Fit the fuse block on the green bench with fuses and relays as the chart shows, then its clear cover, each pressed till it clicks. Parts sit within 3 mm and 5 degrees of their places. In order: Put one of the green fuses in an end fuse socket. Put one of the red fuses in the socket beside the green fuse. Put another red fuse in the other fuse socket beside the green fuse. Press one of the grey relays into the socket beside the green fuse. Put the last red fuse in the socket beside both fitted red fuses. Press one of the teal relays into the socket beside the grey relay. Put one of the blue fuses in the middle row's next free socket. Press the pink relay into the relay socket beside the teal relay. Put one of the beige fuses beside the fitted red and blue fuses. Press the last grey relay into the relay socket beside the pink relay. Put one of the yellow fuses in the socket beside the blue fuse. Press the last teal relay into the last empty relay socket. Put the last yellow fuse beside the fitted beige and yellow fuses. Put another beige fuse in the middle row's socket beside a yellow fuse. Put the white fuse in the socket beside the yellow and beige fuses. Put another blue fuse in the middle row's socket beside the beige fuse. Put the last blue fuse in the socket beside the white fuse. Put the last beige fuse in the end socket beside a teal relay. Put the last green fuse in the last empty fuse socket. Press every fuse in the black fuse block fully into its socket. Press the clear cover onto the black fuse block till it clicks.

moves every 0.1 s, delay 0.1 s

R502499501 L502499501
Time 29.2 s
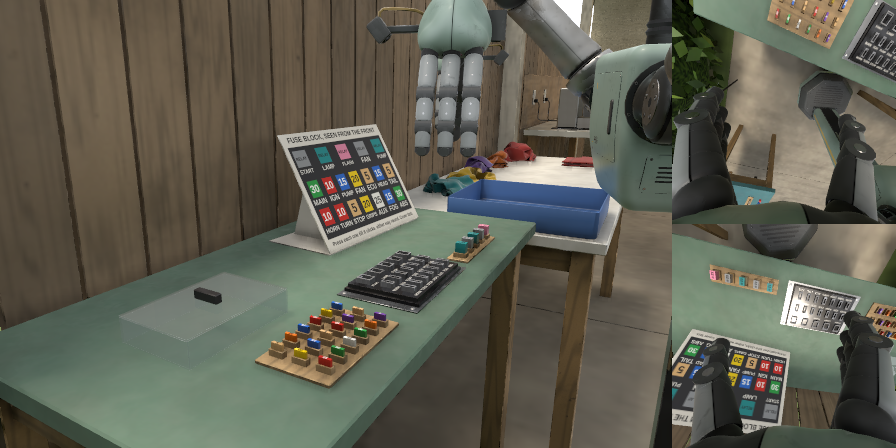C515 R560515512500600500473500404126t500425645i523574647m500574647r477574647e603443573 L533513400500600500527500596126t500576645i523426647m500426647r477426647e607438382

B500504498
B499515494
B498528490
B497540485
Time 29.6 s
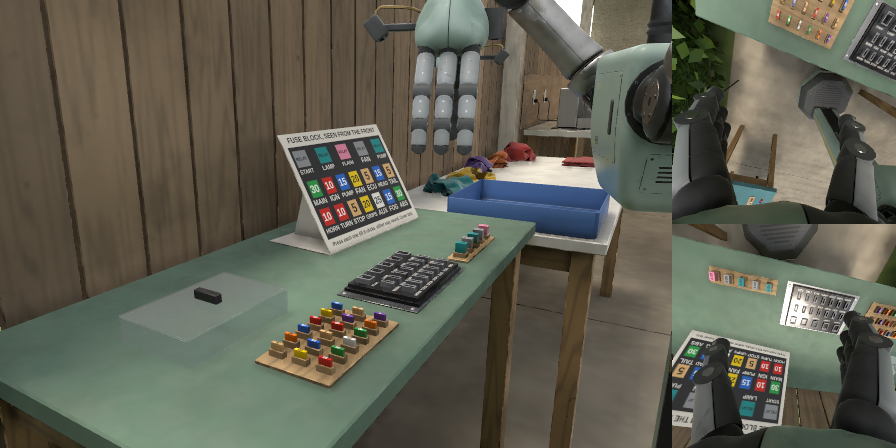C515 R560515511500600499471499404126t500425645i523574647m500574647r477574647e604443571 L532512399500600499529500596126t500576645i523426647m500426647r477426647e606438380

B497548482
R500500496 B496553480
B496552481
B497546483
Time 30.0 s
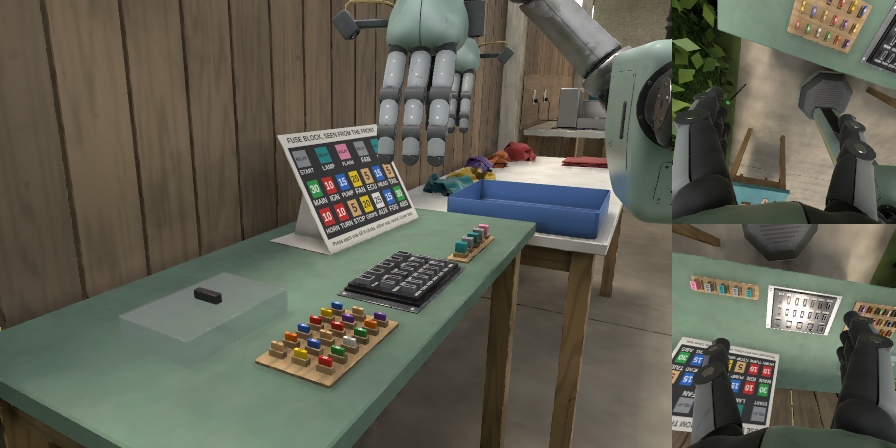C515 R556515491500600500466500406126t500425645i523574647m500574647r477574647e604443549 L521513381500600500535500594126t500576645i523426647m500426647r477426647e593438359

B498536486
B499524490
B500511496
hold
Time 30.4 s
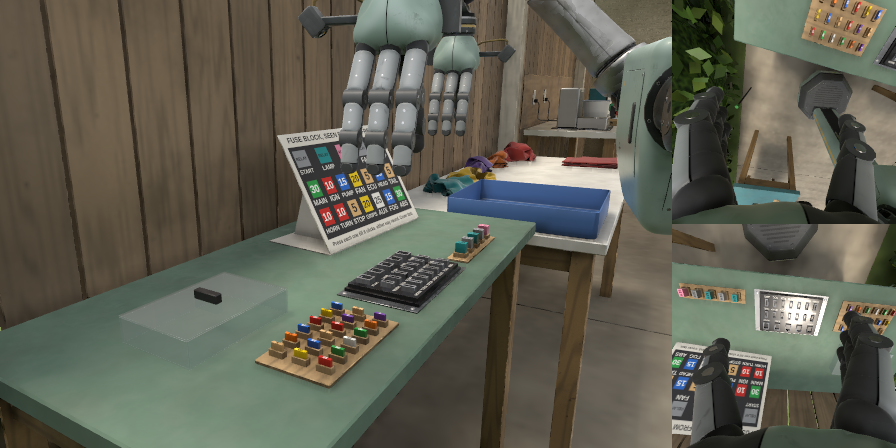C515 R553515483500600500463500407126t500425645i523574647m500574647r477574647e603443540 L515513374500600500537500593126t500576645i523426647m500426647r477426647e587437350

L502498502
R502499500
hold
hold
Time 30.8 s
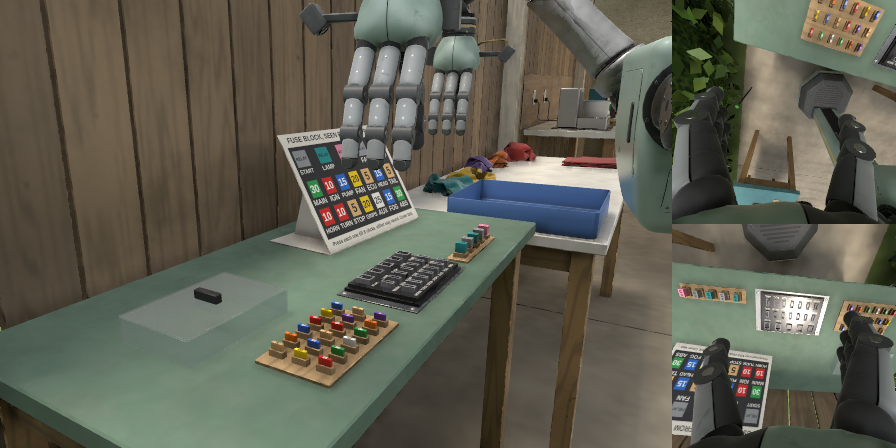C515 R554515485500600500463500407126t500425645i523574647m500574647r477574647e603443540 L515512375500600500537500593126t500576645i523426647m500426647r477426647e587437350

hold
hold
hold
Li500499500r500499500
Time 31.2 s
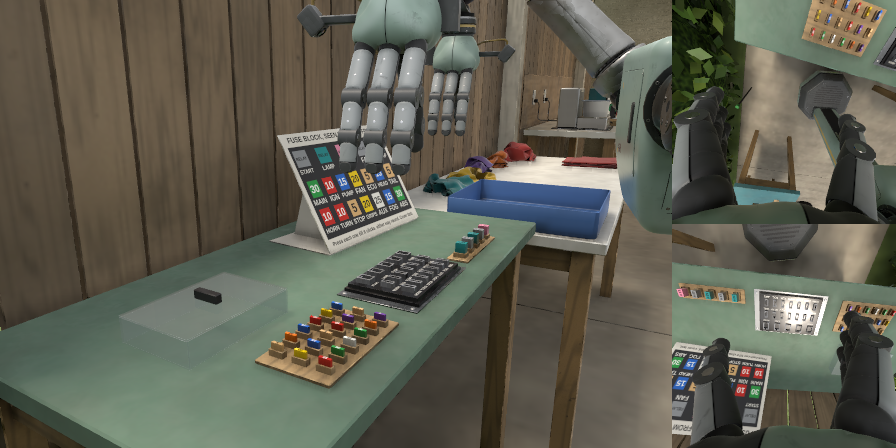C515 R553515484500600500463500407126t500425645i523574647m500574647r477574647e603443539 L515513375500600500537500593126t500576645i523426647m500426647r477426647e587438350

Li500492496r500492496
Li500483492r500483492
Li500481489r500481489
hold
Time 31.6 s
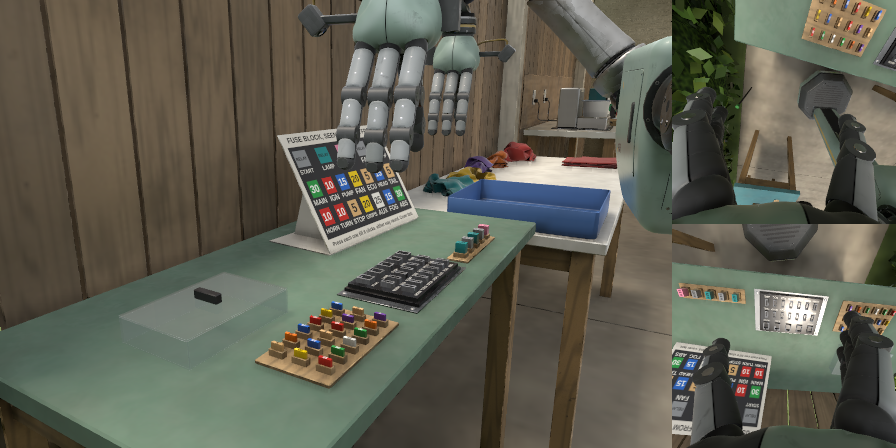C515 R553515484500600500463500407126t500425645i523574647m500574647r477574647e603443539 L515513375500600500537500593126t500576645i523410640m500426647r477410640e587438350

Li500491493r500491493
Li500493494r500493494
hold
hold
Ri500502499r500502499 Li500495496r500495496
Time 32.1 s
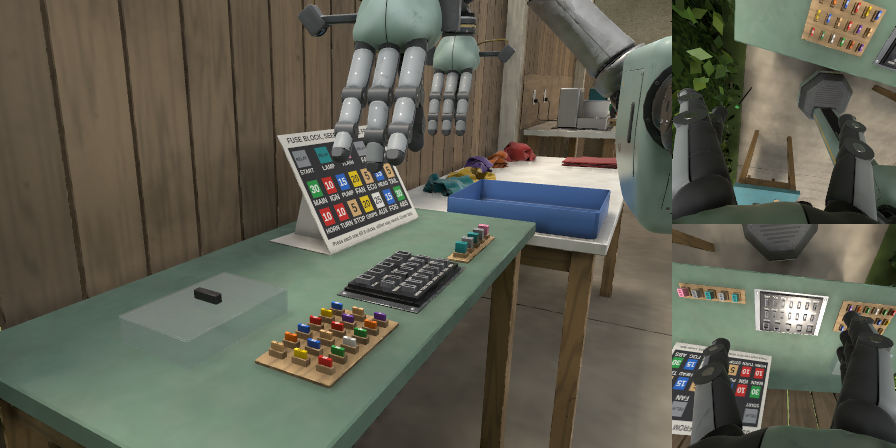C515 R553515484500600500463500407126t500425645i523574647m500574647r477574647e603443540 L515513375500600500537500593126t500576645i523406636m500426647r477406636e587438350

Ri500509496r500509496
Ri500514493r500514493
Ri500523487r500523487
Ri500516490r500516490 Li500496497r500496497
Ri500513491r500513491
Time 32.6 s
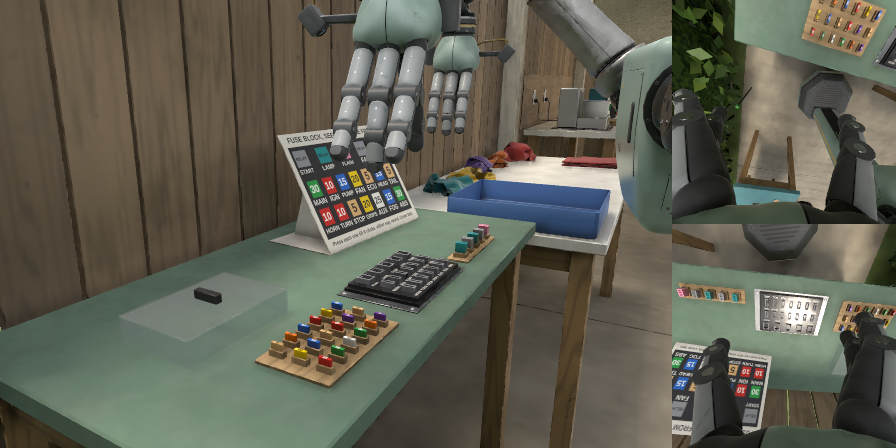C515 R553515484500600500463500407126t500425645i523591638m500574647r477591638e603443540 L515513375500600500537500593126t500576645i523403634m500426647r477403634e587438350

Ri500508493r500508493 Li500496497r500496497
Li500496496r500496496
hold
L501499500i500497497r500497497
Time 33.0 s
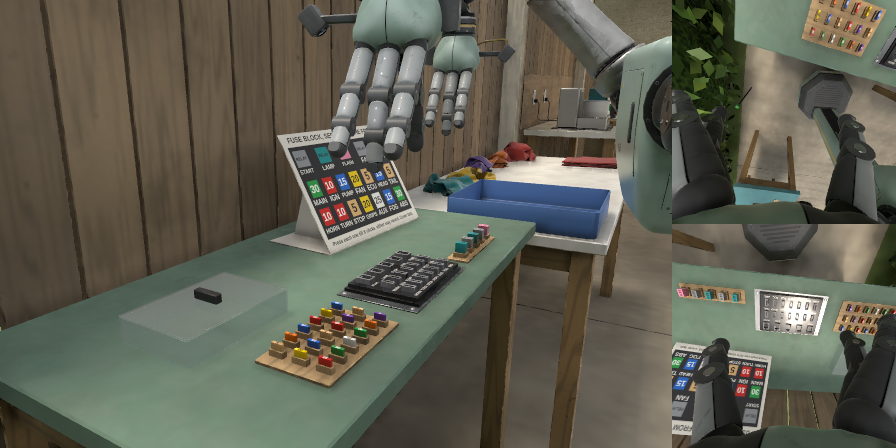C515 R553515484500600500463500407126t500424645i523601630m500574647r477601630e603443540 L515513375500600500537500593126t500576645i523400632m500426647r477400632e587438350

L502500499
L503501497501499500500
L503501494502499501500
L504503491503498501500
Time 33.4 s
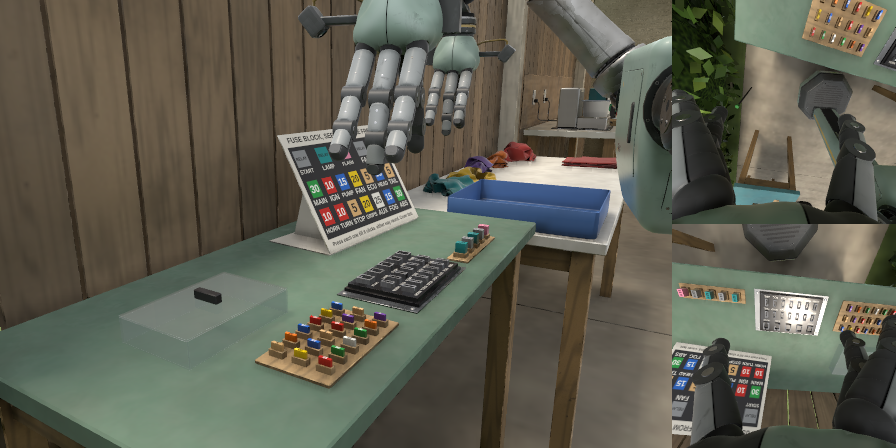C515 R553515484500600500463500407126t500424645i523602629m500574647r477602629e603443540 L515513374500600501537499593126t500576645i523400632m500426647r477400632e588439348

L505505489504498500500i500496496r500496496
L505507488505498500500
L505509488506497501500
L506512488506497501500
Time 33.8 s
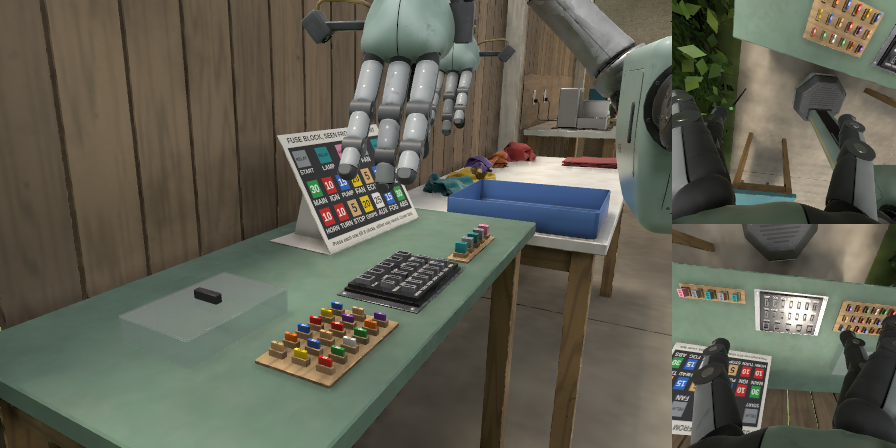C515 R553515484500600500463500407126t500424645i523602629m500574647r477602629e603443540 L517516369499600508534492594126t500576645i523400632m500426647r477400632e591444340

L507515488507498500500
L507518490508498500500e504526476
L507521493509498500500e503531474
L506524496509500499500e501533476
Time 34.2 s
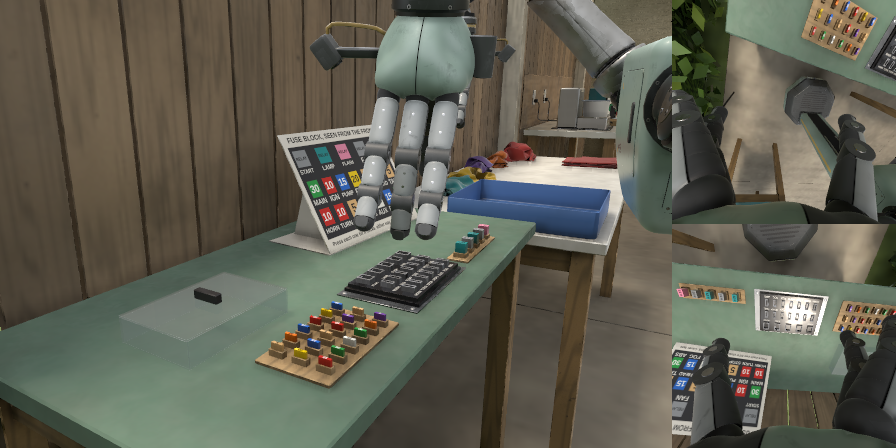C515 R553515484500600500463500407126t500424645i523602629m500574647r477602629e603443540 L519523364499598518530483594126t500576645i523400632m500426647r477400632e593452332

L506527501510501499500e499535478
L505528507510501499500e498538479
L504530513510502499500e493541481
L503531518510504499500e489542485
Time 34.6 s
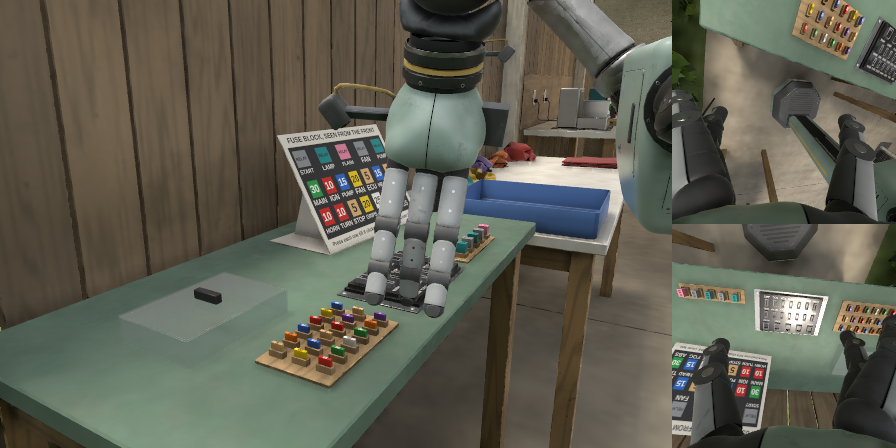C515 R553515484500600500463500407126t500424645i523602629m500574647r477602629e603443540 L521536365500594535531466589126t500576645i523400632m500426647r477400632e593472320

L502531521509503498500e487541489
L500532523508502497500e484541492
L499531524507501496500e481538496
L499531527506500496500e480537499
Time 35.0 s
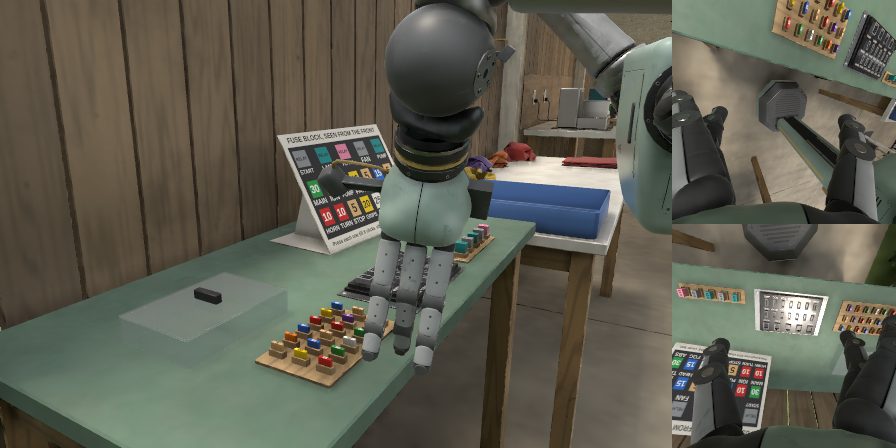C515 R553515484500600500463500407126t500424645i523602629m500574647r477602629e603443540 L521550375506588547533453582126t500576645i523400632m500426647r477400632e586490316

L499530530505501496500e478532503
L499528533503502496500e475527506
L499526536501502496500e471525509
L499521537500504497500
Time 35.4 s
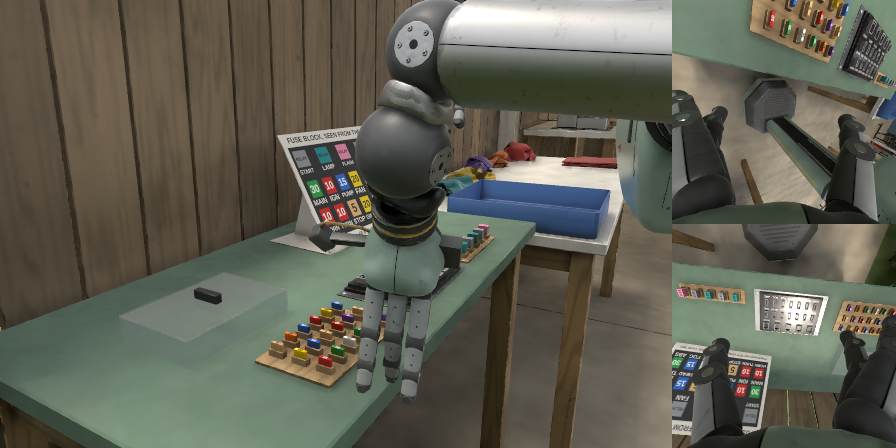C515 R553515484500600500463500407126t500424645i523602629m500574647r477602629e603443540 L520564389513584553531446578126t500576645i523400632m500426647r477400632e576502319

L499519537499505497500
Re499500498 L500518536497505498500e468512518
L500514534496505500500e470504518
L499512535494507501500e467499522
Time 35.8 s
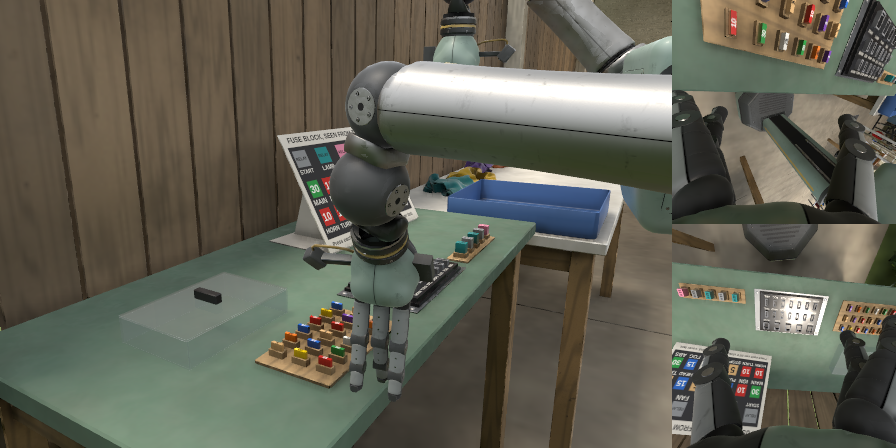C515 R553515484500600500463500407126t500424645i523602629m500574647r477602629e603443540 L519572402520584550533446577126t500576645i523400632m500426647r477400632e566508324

L499512531492507501500e466496525
L497507524491506503500e471491523
L497505519491505503500e474487521
L497504514490504504500e477486521
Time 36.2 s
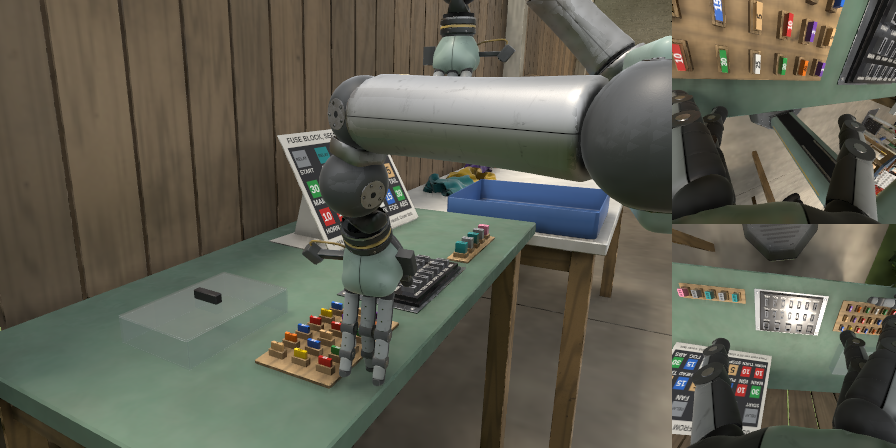C515 R553515484500600500463500407126t500424645i523602629m500574647r477602629e603443540 L518577416522590537543457579126t500576645i523400632m500426647r477400632e550504336

L495502510490504505500e480482523
L493501507490504506500e483478521
L490499503489503507500i500498498e485478521
L487495501489503508500e487476521
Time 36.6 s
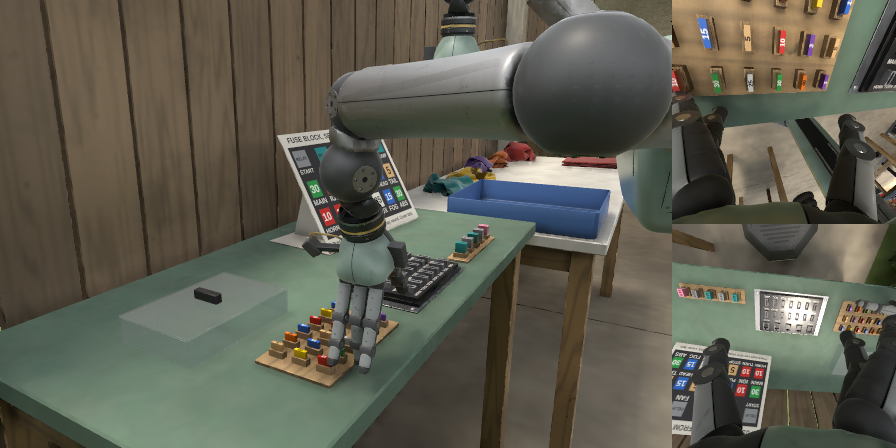C515 R553515484500600500463500407126t500424645i523602629m500574647r477602629e603443539 L516579418518596521549473583126t500576645i523402633m500426647r477400632e543496345

L485494499490504508500i500496497e490475519
L488495494490502507500i500496496e493477518
L489493492491501507500e496478514
R503499499 L490491491492501507500i500498498e497480514
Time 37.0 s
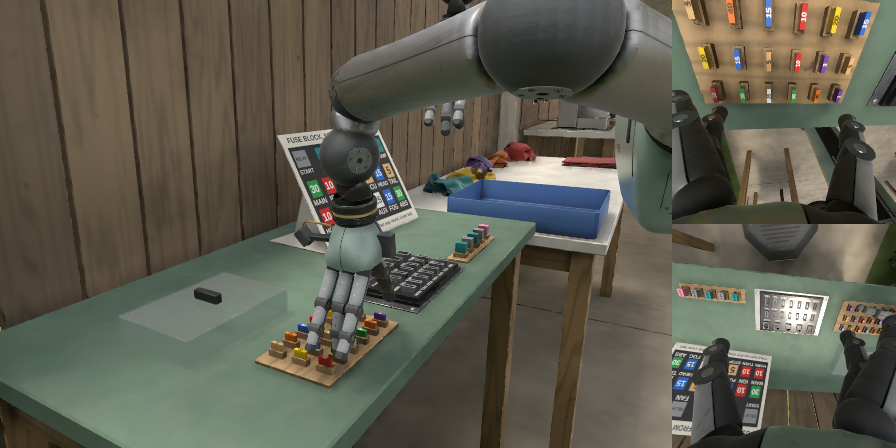C515 R553515484500600500463500407126t500424645i523602629m500574647r477602629e603443539 L509577417507600506554491584126t500576645i523399631m500426647r477400632e540485352

L491491491492500506500e497482514
L491492492493499505500e498484512
L491492493494500505500e499486510
L493493493495500504500e500488508
